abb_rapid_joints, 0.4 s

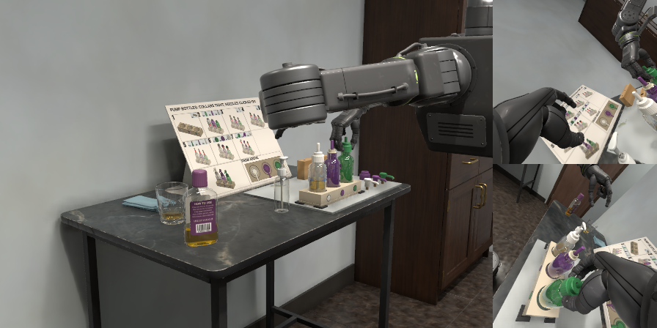R joints 110 56 -122 121 97 -36 -8, 440 -129 145, 0 -3 -100, 39 92 -3, 27, tips 12 18 104, 20 58 105, 5 59 105, -8 34 48, -18 34 44. L joints 75 77 -89 134 11 -16 70, 474 141 222, 48 -43 -77, -57 52 -64, 25, tips 6 -21 104, 17 -79 105, 5 -37 53, -9 -36 47, -17 -35 42. Torso joints 652. Base. Camera -310 1153 397, 65 -73 -20, -75 -66 -1
T_ROB_R: MoveAbsJ [110.3,55.7,-121.7,121.1,96.8,-36.3,-8.3], vmax, fine, tool0;
T_ROB_R: g_MoveTo 27.4;
T_ROB_R: Set_thumb [12.2,18.3,104.3];
T_ROB_R: Set_index [20.3,57.8,105.0];
T_ROB_R: Set_middle [5.4,58.7,105.1];
T_ROB_R: Set_ring [-8.0,34.1,48.4];
T_ROB_R: Set_little [-17.7,34.1,43.7];
T_ROB_L: MoveAbsJ [75.3,77.1,-88.9,134.1,10.5,-16.4,70.3], vmax, fine, tool0;
T_ROB_L: g_MoveTo 24.5;
T_ROB_L: Set_thumb [5.9,-20.8,104.1];
T_ROB_L: Set_index [17.4,-78.5,104.8];
T_ROB_L: Set_middle [5.0,-37.4,52.6];
T_ROB_L: Set_ring [-8.7,-36.0,47.1];
T_ROB_L: Set_little [-17.5,-35.0,42.4];
Set_torso [652.3];
Set_base [0.0,0.0,0.0];

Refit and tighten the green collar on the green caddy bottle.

T_ROB_R: MoveAbsJ [106.5,56.1,-116.5,117.0,110.5,-40.7,-29.4], vmax, fine, tool0;
T_ROB_R: g_MoveTo 11.6;
T_ROB_R: Set_thumb [13.7,37.9,99.3];
T_ROB_R: Set_index [19.3,49.9,103.5];
T_ROB_R: Set_middle [4.5,48.9,102.2];
T_ROB_R: Set_ring [-9.0,35.1,48.4];
T_ROB_R: Set_little [-17.9,35.1,43.6];
T_ROB_L: MoveAbsJ [75.3,77.2,-88.8,134.1,10.5,-16.4,70.4], vmax, fine, tool0;
T_ROB_L: g_MoveTo 24.6;
T_ROB_L: Set_thumb [6.0,-20.9,104.1];
T_ROB_L: Set_index [17.4,-78.4,104.8];
T_ROB_L: Set_middle [5.0,-37.4,52.5];
T_ROB_L: Set_ring [-9.0,-35.2,46.8];
T_ROB_L: Set_little [-17.9,-35.0,42.4];
